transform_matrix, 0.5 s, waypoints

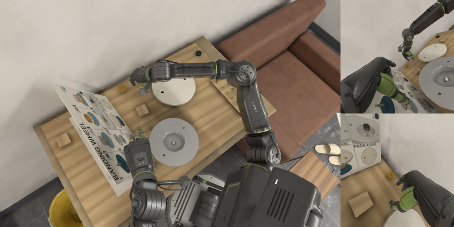R 622 -291 91, 1 0 -100, 99 -12 1, 33, tips 15 13 124, 15 80 125, 6 44 75, -10 40 66, -21 39 60. L 451 -25 239, 28 -33 -90, -59 68 -43, 71, tips 15 12 123, 15 -104 124, 6 -43 74, -10 -40 67, -21 -39 60. Base. Camera 339 115 904, 11 -40 -91, -90 -44 8
right matrix: 0.118 0.993 0.015 0.622 0.993 -0.117 -0.003 -0.291 -0.002 0.015 -1.000 0.091; gripper: 0.033; thumb: 0.015 0.013 0.124; index: 0.015 0.080 0.125; middle: 0.006 0.044 0.075; ring: -0.010 0.040 0.066; little: -0.021 0.039 0.060
left matrix: -0.757 -0.592 0.277 0.451 -0.653 0.683 -0.326 -0.025 0.004 -0.427 -0.904 0.239; gripper: 0.071; thumb: 0.015 0.012 0.123; index: 0.015 -0.104 0.124; middle: 0.006 -0.043 0.074; ring: -0.010 -0.040 0.067; little: -0.021 -0.039 0.060
base: 0.000 0.000 0.000

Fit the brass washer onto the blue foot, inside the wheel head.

right matrix: 0.142 0.989 0.034 0.700 0.990 -0.142 -0.006 -0.295 -0.001 0.035 -0.999 0.063; gripper: 0.035; thumb: 0.015 0.012 0.124; index: 0.015 0.081 0.125; middle: 0.006 0.043 0.074; ring: -0.010 0.041 0.066
left matrix: -0.757 -0.592 0.276 0.452 -0.653 0.683 -0.326 -0.025 0.005 -0.427 -0.904 0.239; thumb: 0.016 0.012 0.123; index: 0.015 -0.106 0.124
